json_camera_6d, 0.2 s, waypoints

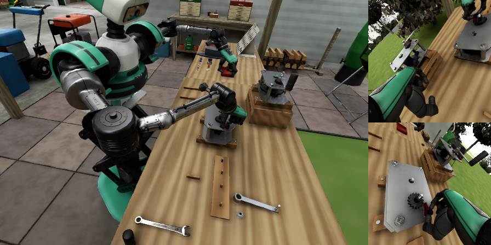R 181 16 764, -5 78 62, 77 -36 52, 7, tips 18 31 106, 18 60 107, 7 45 62, -11 43 56, -22 42 51. L 236 -267 1038, -5 78 62, -76 -43 49, 21, tips 17 -22 107, 17 -72 108, 6 -44 74, -10 -40 66, -22 -39 59. Base. Camera 1447, 5 -78 -62
{"right": {"position": [0.181, 0.016, 0.764], "rotation": [-0.635, -0.507, 0.584, 0.771, -0.365, 0.522], "gripper": 0.007, "thumb": [0.018, 0.031, 0.106], "index": [0.018, 0.060, 0.107], "middle": [0.007, 0.045, 0.062], "ring": [-0.011, 0.043, 0.056], "little": [-0.022, 0.042, 0.051]}, "left": {"position": [0.236, -0.267, 1.038], "rotation": [-0.651, 0.446, -0.614, -0.758, -0.434, 0.487], "gripper": 0.021, "thumb": [0.017, -0.022, 0.107], "index": [0.017, -0.072, 0.108], "middle": [0.006, -0.044, 0.074], "ring": [-0.010, -0.040, 0.066], "little": [-0.022, -0.039, 0.059]}, "base": [0.000, 0.000, 0.000]}

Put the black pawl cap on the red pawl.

{"right": {"position": [0.181, 0.013, 0.761], "rotation": [-0.634, -0.506, 0.584, 0.771, -0.365, 0.521], "gripper": 0.012, "thumb": [0.018, 0.027, 0.106], "index": [0.018, 0.064, 0.107], "middle": [0.007, 0.044, 0.063], "ring": [-0.011, 0.043, 0.056], "little": [-0.022, 0.042, 0.051]}, "left": {"position": [0.236, -0.267, 1.038], "rotation": [-0.651, 0.446, -0.614, -0.758, -0.434, 0.487], "gripper": 0.021, "thumb": [0.017, -0.023, 0.107], "index": [0.016, -0.072, 0.108], "middle": [0.006, -0.044, 0.074], "ring": [-0.010, -0.040, 0.066], "little": [-0.021, -0.039, 0.059]}, "base": [0.000, 0.000, 0.000]}
